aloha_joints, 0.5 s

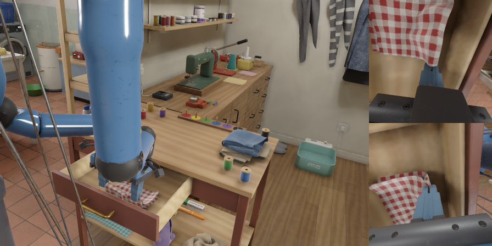R joints -25 -4 81 6 -85 -65, 331 -73 769, -16 4 -99, -99 0 16, 2. L joints -25 -4 81 6 -84 -66, 333 73 767, -15 -4 -99, -99 1 15, 2. Torso joints 795. Base. Camera -302 -546 1419, 82 40 -42, 46 -88 7
[-0.440, -0.062, 1.409, 0.098, -1.468, -1.152, 0.02, -0.439, -0.062, 1.415, 0.101, -1.484, -1.142, 0.02, 0.795, 0.000, 0.000, 0.000]

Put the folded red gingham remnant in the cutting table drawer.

[-0.445, -0.035, 1.279, 0.118, -1.406, -1.159, 0.00, -0.444, -0.035, 1.284, 0.120, -1.417, -1.149, 0.00, 0.795, 0.000, 0.000, 0.000]
